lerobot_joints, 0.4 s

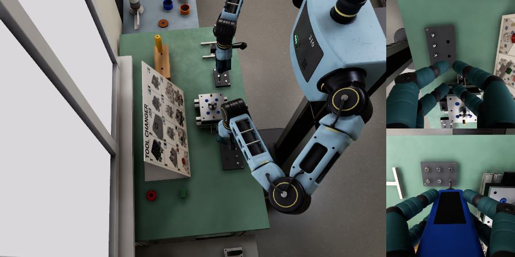R joints 49 63 -85 127 56 -78 -24, 320 -211 1006, -1 -2 -100, -2 100 -2, 30, tips 20 -23 129, 19 23 130, -19 26 130, -19 -26 130. L joints 56 50 -85 124 -121 85 71, 340 146 1034, 0 1 -100, 100 -7 0, 3, tips 19 10 131, 19 -10 131, -19 -9 131, -19 10 131. Torso joints 919. Base. Camera 482 577 2106, -1 -41 -91, -100 8 -2
{"right_j1.pos": 49.4, "right_j2.pos": 63.0, "right_j3.pos": -85.0, "right_j4.pos": 127.4, "right_j5.pos": 55.6, "right_j6.pos": -78.1, "right_j7.pos": -23.5, "right_grip.pos": 26, "right_thumb_x.pos": 19.7, "right_thumb_y.pos": -22.6, "right_thumb_z.pos": 128.7, "right_index_x.pos": 18.6, "right_index_y.pos": 23.2, "right_index_z.pos": 130.0, "right_middle_x.pos": -18.6, "right_middle_y.pos": 25.7, "right_middle_z.pos": 130.0, "right_ring_x.pos": -18.6, "right_ring_y.pos": -25.6, "right_ring_z.pos": 129.9, "left_j1.pos": 55.7, "left_j2.pos": 50.3, "left_j3.pos": -85.2, "left_j4.pos": 124.3, "left_j5.pos": -120.5, "left_j6.pos": 84.7, "left_j7.pos": 70.7, "left_grip.pos": 3, "left_thumb_x.pos": 18.6, "left_thumb_y.pos": 10.0, "left_thumb_z.pos": 131.1, "left_index_x.pos": 18.6, "left_index_y.pos": -9.6, "left_index_z.pos": 130.9, "left_middle_x.pos": -18.6, "left_middle_y.pos": -9.3, "left_middle_z.pos": 130.6, "left_ring_x.pos": -18.6, "left_ring_y.pos": 9.7, "left_ring_z.pos": 130.8, "t1.pos": 919.0, "forward.pos": 0.0, "left.pos": 0.0, "turn_left.pos": 0.0}

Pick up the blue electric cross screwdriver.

{"right_j1.pos": 49.4, "right_j2.pos": 63.0, "right_j3.pos": -85.0, "right_j4.pos": 127.3, "right_j5.pos": 55.6, "right_j6.pos": -78.1, "right_j7.pos": -23.5, "right_grip.pos": 13, "right_thumb_x.pos": 18.9, "right_thumb_y.pos": 1.1, "right_thumb_z.pos": 118.5, "right_index_x.pos": 18.6, "right_index_y.pos": -14.4, "right_index_z.pos": 108.2, "right_middle_x.pos": -18.6, "right_middle_y.pos": -11.9, "right_middle_z.pos": 111.1, "right_ring_x.pos": -18.6, "right_ring_y.pos": 11.6, "right_ring_z.pos": 110.9, "left_j1.pos": 55.7, "left_j2.pos": 50.3, "left_j3.pos": -85.2, "left_j4.pos": 124.3, "left_j5.pos": -120.5, "left_j6.pos": 84.7, "left_j7.pos": 70.7, "left_grip.pos": 3, "left_thumb_x.pos": 18.6, "left_thumb_y.pos": 9.6, "left_thumb_z.pos": 130.3, "left_index_x.pos": 18.6, "left_index_y.pos": -9.0, "left_index_z.pos": 131.0, "left_middle_x.pos": -18.6, "left_middle_y.pos": -9.4, "left_middle_z.pos": 130.6, "left_ring_x.pos": -18.6, "left_ring_y.pos": 9.6, "left_ring_z.pos": 130.8, "t1.pos": 918.9, "forward.pos": 0.0, "left.pos": -0.1, "turn_left.pos": 0.0}
